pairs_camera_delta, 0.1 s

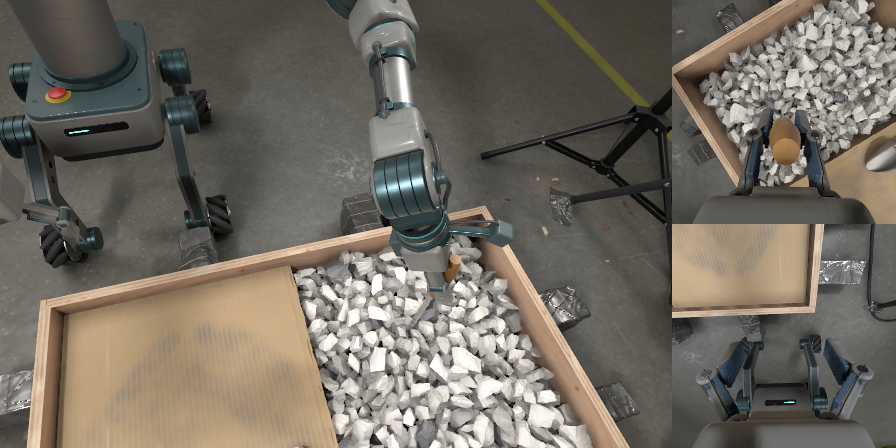R -409 30 537, -8 54 83, -95 20 -22, 96. L 165 89 610, 39 61 69, -28 79 -54, 28. Camera 981, 8 -54 -83

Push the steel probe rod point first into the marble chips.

R: position x=+1 y=+1 z=+0 rotation rx=+0.0 ry=-0.1 rz=+0.1 | L: position x=-1 y=+7 z=+14 rotation rx=+0.8 ry=-3.6 rz=-4.2 grip=-28
